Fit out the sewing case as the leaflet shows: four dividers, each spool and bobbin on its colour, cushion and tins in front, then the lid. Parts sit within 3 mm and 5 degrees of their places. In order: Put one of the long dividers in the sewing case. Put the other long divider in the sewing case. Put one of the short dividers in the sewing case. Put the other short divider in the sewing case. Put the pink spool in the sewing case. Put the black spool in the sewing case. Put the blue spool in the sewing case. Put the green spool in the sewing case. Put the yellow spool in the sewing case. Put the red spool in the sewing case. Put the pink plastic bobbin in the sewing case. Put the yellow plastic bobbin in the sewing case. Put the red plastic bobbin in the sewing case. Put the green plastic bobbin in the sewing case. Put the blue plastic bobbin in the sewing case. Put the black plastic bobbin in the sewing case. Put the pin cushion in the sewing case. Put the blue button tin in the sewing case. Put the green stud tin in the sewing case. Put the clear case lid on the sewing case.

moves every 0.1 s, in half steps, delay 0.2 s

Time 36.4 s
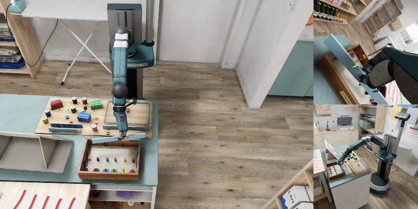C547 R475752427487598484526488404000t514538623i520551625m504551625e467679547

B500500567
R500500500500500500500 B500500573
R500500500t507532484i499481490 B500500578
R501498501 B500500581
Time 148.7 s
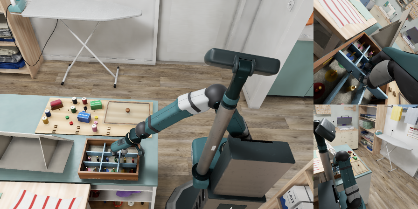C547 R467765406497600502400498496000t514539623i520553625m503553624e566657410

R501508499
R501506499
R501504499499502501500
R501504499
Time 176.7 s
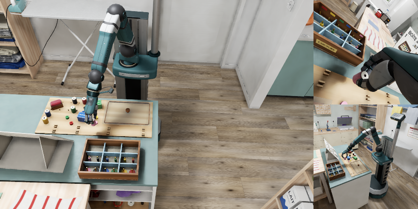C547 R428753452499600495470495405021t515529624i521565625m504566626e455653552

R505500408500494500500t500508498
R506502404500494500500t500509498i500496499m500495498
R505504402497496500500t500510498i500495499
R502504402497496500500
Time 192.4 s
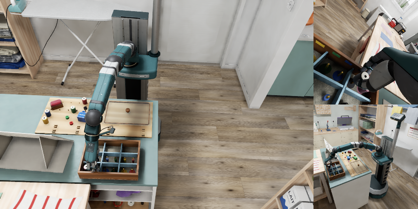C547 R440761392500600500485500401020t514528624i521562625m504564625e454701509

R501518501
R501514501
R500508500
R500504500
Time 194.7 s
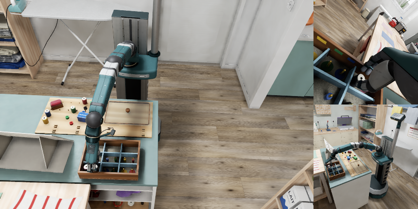C547 R440764393500600500485500401026t515525625i521566626m504567625e454701509

R499474499m500505501
R500468503i500502500m500500499
R496472513m500497499
R493480527500502500500i500503500m500497499
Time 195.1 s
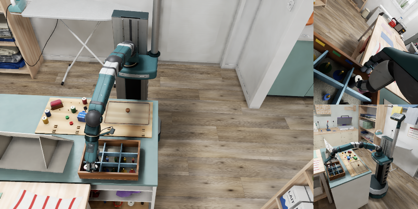C547 R440760392500600500485500401029t515525625i521566626m504572626e454700509

R484488544500504500500
R478492561500504500500t501498500i500503500m500501500
R477496579501506499500m500501500
R474500593501508499500t500497500i500503500m500502500
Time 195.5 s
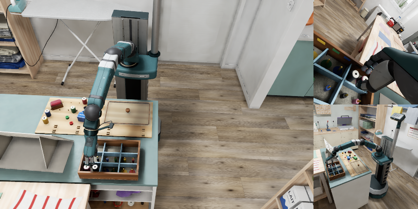C547 R437757401500600499483499401030t515524625i521569626m504570625e453687516

R473500600501508499500
R470502603503508500500t500498500i500502500m500502500
R464502603503510500500
R456502603503512500500t500498500i500502500m500502500
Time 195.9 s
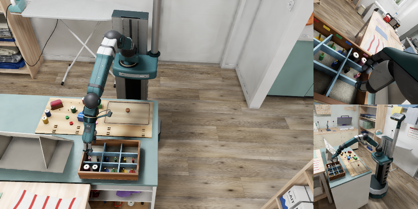C547 R431757421500600499477499403035t515522625i521572626m504572625e452670529

R447500600501514501500
R441498594501514501500m500502500
R432502584503516500500
R423504576503518500500t500499500i500501500
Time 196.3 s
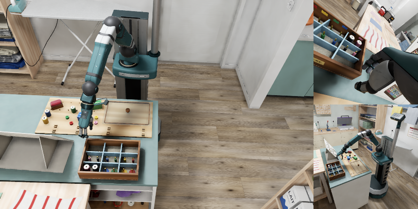C547 R422757441500600499468499405039t515520625i521574626m504574626e451659542

R416502569501520499500
R410498566500520500500
R403496559501520501500
R399498552503522500500
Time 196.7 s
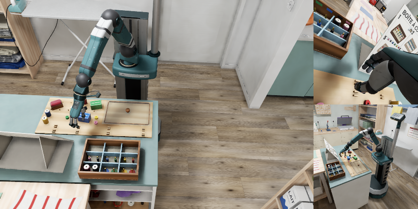C547 R406757456500600499455499411040t515519625i521575626m504575626e447656550

R396500549501522499500
R396500552500522500500
R396498552500520503500
R398500550501520501500
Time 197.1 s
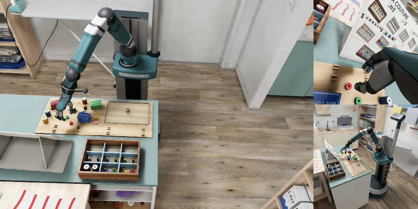C547 R385757466501600500442500419040t515519625i521575626m504575626e441656552

R401502547501518501500
R406502545500518500500
R418504539500516500500
R431510532500512500500
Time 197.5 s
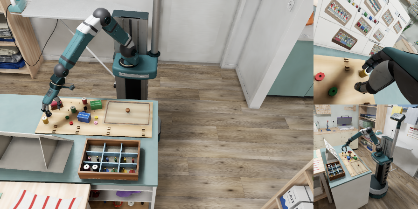C547 R365757475501600500431500427040t515519625i521575626m504575626e434659554

R453526524500508503500
R473540515
R490546510500502500500
R499540504
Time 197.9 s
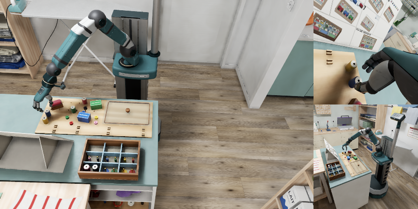C547 R355762480500600500427500432040t515519625i521575626m504575626e428662553

R500532503
R500520500
R499510499
R500504500
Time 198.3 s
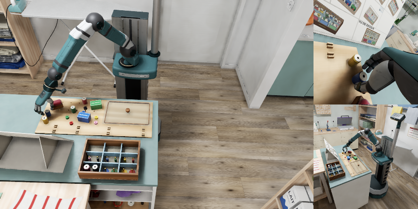C547 R355769480500600500427500432040t515519625i521575626m504575626e426664551

hold
hold
Rt500506500i500494500m500494500
hold
Rt500506500i500494500m500494500
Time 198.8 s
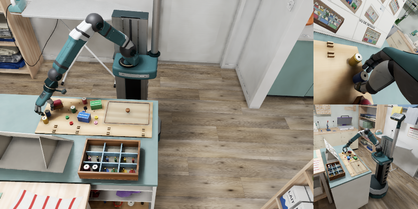C547 R355769480500600500427500432040t515519625i521575626m504574626e426664551

Rt500506500i500494500m500494500
Rt500506500i500494500m500494500
Rt500506500i500494500m500494500
Rt500503499i500498499m500499499
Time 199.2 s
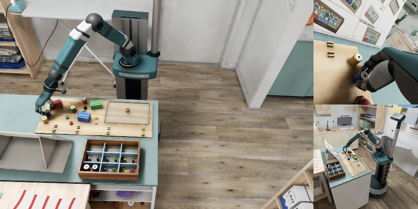C547 R355769480500600500427500432025t515527625i521567626m504566626e426664551

Rt501507498i500496499m500498499
Rt501511497i500494498m500497498
Rt501512497i500493498
Rt500507498i500495499m500497499
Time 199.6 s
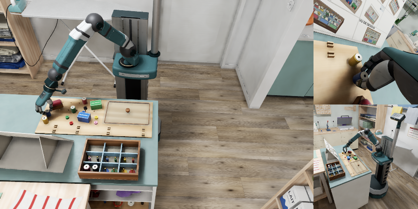C547 R355769480500600500427500432022t515528625i521565626m504565626e426664551

hold
hold
R500490500
R497480500
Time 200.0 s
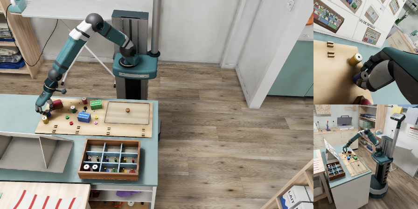C547 R355769480500600500427500432022t515528624i522565626m504565626e426664551

R497464500
R499450501
R503438500
R511436497500498500500
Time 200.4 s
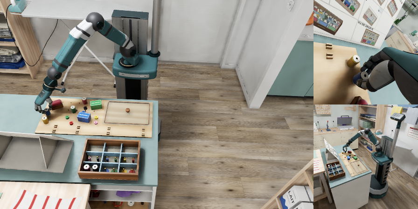C547 R355764480500600500427500432022t515528624i522564626m504565626e428662553

R533450487500494500500
R554468478500490500500
R574488467500486500500
R585498458500484500500
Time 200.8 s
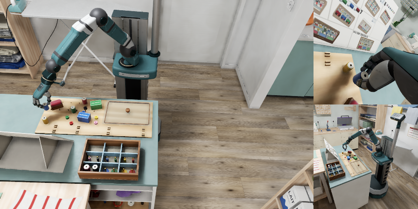C547 R359753479500600500428500430022t515528624i522564626m504565626e433658556

R592500454500482500500
R596500453500480500500t501509498i499495498
R598498448500478500500t501510498i499494498
R599500447501478499500t501511497m501496498
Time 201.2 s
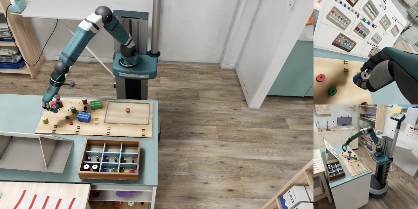C547 R376752471500600500437500422022t515528624i522564626m504565626e440655555

R601500445501478499500
R604500443499478499500
R601498440499480499500i500493498
R597498436499480499500
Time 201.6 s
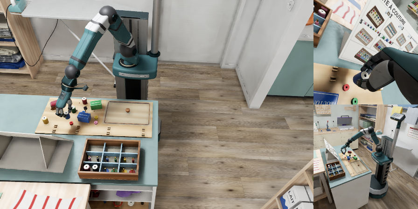C547 R396752460499600500451500413021t515529624i521564625m504565625e446655553

R592500431500480500500
R590502428500480500500
R583502424500482500500
R575504420500482500500
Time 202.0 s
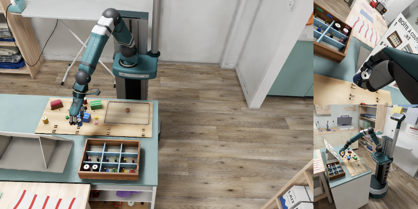C547 R415752447500600500464500407021t515529624i522564625m504565625e450657547

R571504413500484500500
R570502406499486499500
R566500404499486499500
R560498404499488499500
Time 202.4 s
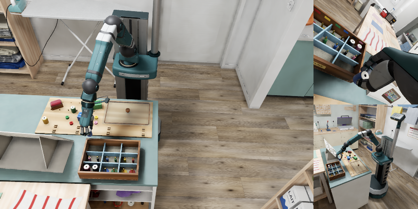C547 R430752430500600501476501403021t515529624i522564625m504565625e453664535

R554498407497488500500
R551496410497490500500
R547496414497490500500
R541500422500492500500
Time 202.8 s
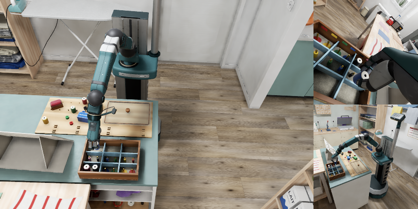C547 R442752411500600500485500401021t515529624i522564625m504565625e456677522

R534510435500494500500
R529518449497496500500
R520528469t501509498i499495498m500496499
R511532486497498500500t501510498i499494498
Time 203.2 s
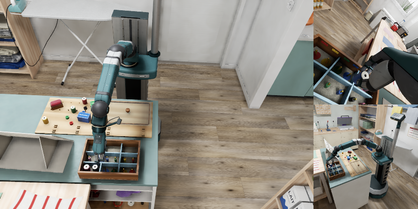C547 R450753396500600501490501401021t515529624i522564625m504565625e458693511

R503528494t501506499i499496499m500497499
R500520497
R500510497t501507498
hold
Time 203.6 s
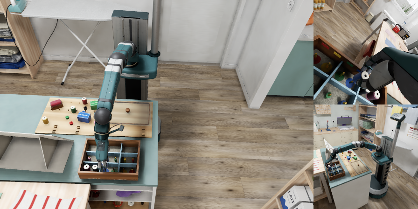C547 R452759393500600500491500400021t515528625i521564625m504565625e459697510

hold
hold
R497502503
R496504504
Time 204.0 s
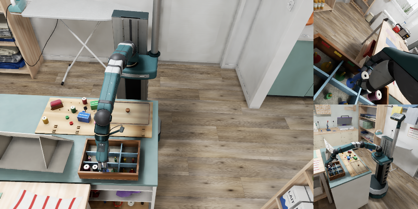C547 R452760392500600500491500400021t516529624i521564625m504565625e459697509

R496506501
R497506500
R500512500
R500514503
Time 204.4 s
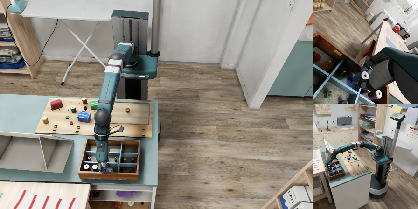C547 R452761393500600500491500400021t516529624i521564625m504565625e458697510

R500516503
R499512501
R499508501
Rt500508498
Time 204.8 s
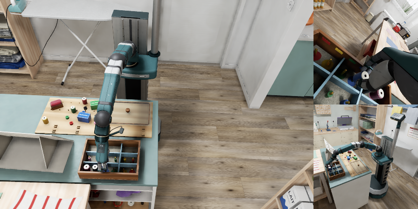C547 R452763393500600500491499400021t516529624i521564625m504565625e458697509

Rt500509498i500494499m500496499
Rt500510498
Rt500507498i499495499m500497499
Rt500502499i499498499m500499499
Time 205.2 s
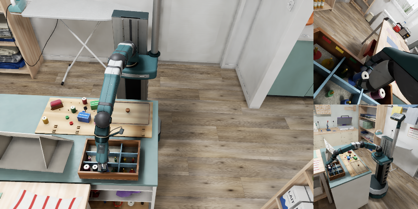C547 R452764393500600500491500400021t516529624i521564625m504566625e458697509

Rt500498500i500501500m500501500
Rt500497500i500503500m500502500
Ri500502500
hold
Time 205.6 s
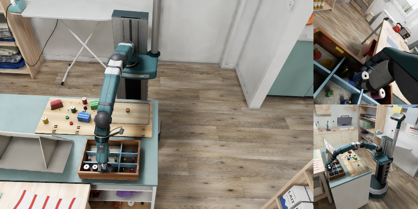C547 R452764393500600500491500400023t515528624i521565626m504567625e458697509

Ri500501500
hold
hold
hold
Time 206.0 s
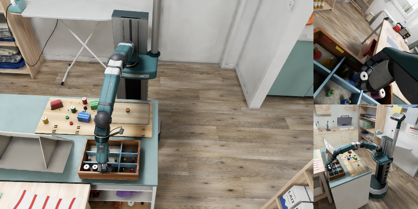C547 R451764393500600500491500400027t515526624i521567625m504568625e458697509

hold
R500492500
R500482500
R500474500
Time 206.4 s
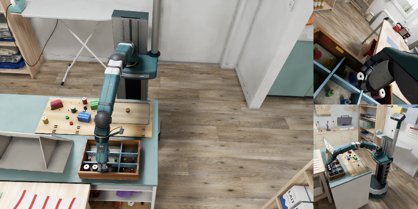C547 R451764393500600500491500400027t515526624i521568626m504568625e458697510

R500470503t500499500
R493474510500502500500
R484480521i500501500m500501500
R474490537500504500500t500499500
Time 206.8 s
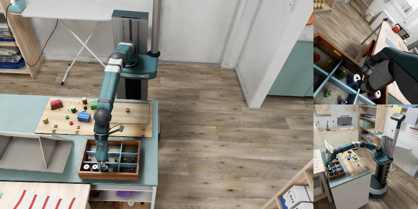C547 R451758394500600500491500400027t515526624i521568626m504568625e458695511

R466496554500506500500t500498500i500502500m500502500
R454500570501508499500
R447500580501510499500t500498500i500502500m500502500
R443500584501512499500
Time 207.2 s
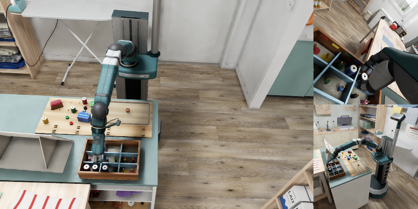C547 R444757404500600499486499401031t515524624i521570626m504570625e456682518

R443498584500512500500t500498500i500502500m500502500
R443498587501512501500
R444498589503512500500t500498500i500502500m500502500
R441500589503512500500t500498500
